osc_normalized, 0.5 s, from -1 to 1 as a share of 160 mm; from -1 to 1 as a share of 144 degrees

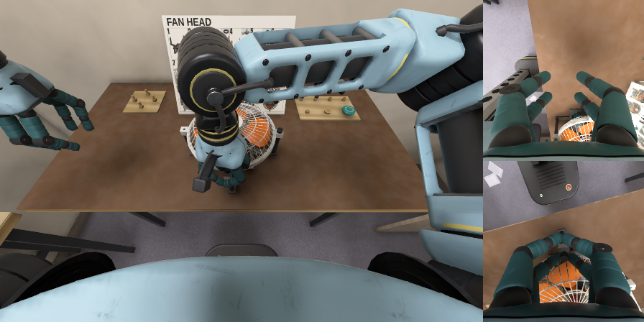R 287 37 129, -2 1 -100, 24 97 0, 0, tips 19 -8 128, 19 4 128, -19 14 130, -19 -12 131. L 344 350 196, 0 0 -100, 100 -3 0, 36, tips 19 26 131, 19 -26 131, -19 -26 131, -19 26 131. Base. Head 0 57. Camera 122 2 444, 54 0 -84, 0 -100 0

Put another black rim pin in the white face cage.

[0.003, -0.001, -0.001, 0.000, 0.000, 0.000, 1.00, 0.000, 0.000, 0.000, 0.000, 0.000, 0.000, 0.000, 0.000, 0.000, 0.000, 0.000, 0.000, 0.000, 0.000, 0.000, 0.000, 0.000, 0.000, 0.35, 0.000, 0.000, 0.000, 0.000, 0.000, 0.000, 0.000, 0.000, 0.000, 0.000, 0.000, 0.000, 0.000, 0.000, 0.000, 0.000, 0.000]
